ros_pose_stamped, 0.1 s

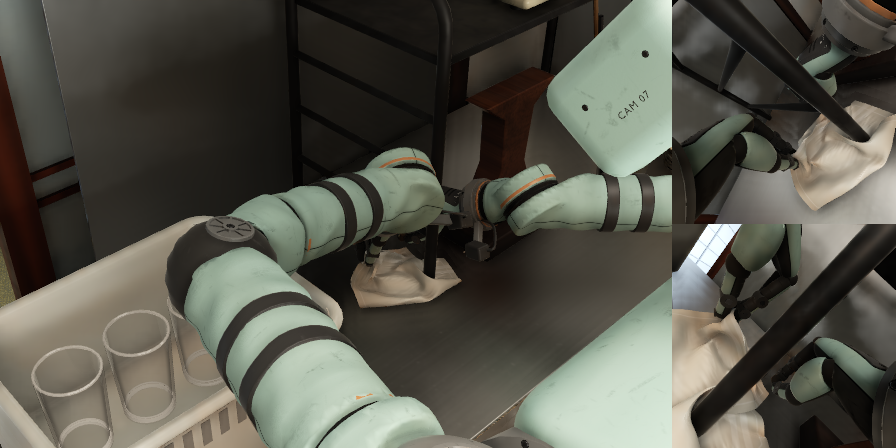R 555 -245 879, 42 14 -90, 89 11 44, 0, tips 11 33 103, 16 41 105, 5 36 58. L 532 -152 908, 11 3 -99, -89 45 -9, 0, tips 12 -33 106, 18 -43 106, 4 -41 106. Camera -101 474 1604, 60 -54 -59, -67 -74 -1
right_pose: {position: {x: 0.5554, y: -0.2451, z: 0.8795}, orientation: {x: 0.639, y: 0.735, z: 0.195, w: 0.117}}
right_gripper: {position: 0.0000}
right_thumb: {thumb_x: 0.0112, thumb_y: 0.0327, thumb_z: 0.1031}
right_index: {index_x: 0.0160, index_y: 0.0409, index_z: 0.1049}
right_middle: {middle_x: 0.0052, middle_y: 0.0364, middle_z: 0.0577}
left_pose: {position: {x: 0.5324, y: -0.1525, z: 0.9084}, orientation: {x: -0.525, y: 0.849, z: -0.018, w: 0.054}}
left_gripper: {position: 0.0000}
left_thumb: {thumb_x: 0.0119, thumb_y: -0.0326, thumb_z: 0.1058}
left_index: {index_x: 0.0181, index_y: -0.0425, index_z: 0.1056}
left_middle: {middle_x: 0.0039, middle_y: -0.0408, middle_z: 0.1063}

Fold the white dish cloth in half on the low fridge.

right_pose: {position: {x: 0.5555, y: -0.2449, z: 0.8766}, orientation: {x: 0.639, y: 0.735, z: 0.195, w: 0.117}}
right_thumb: {thumb_x: 0.0125, thumb_y: 0.0364, thumb_z: 0.1021}
right_index: {index_x: 0.0164, index_y: 0.0422, index_z: 0.1039}
right_middle: {middle_x: 0.0052, middle_y: 0.0364, middle_z: 0.0576}
left_thumb: {thumb_x: 0.0130, thumb_y: -0.0449, thumb_z: 0.1020}
left_index: {index_x: 0.0176, index_y: -0.0350, index_z: 0.1024}
left_middle: {middle_x: 0.0041, middle_y: -0.0367, middle_z: 0.1043}
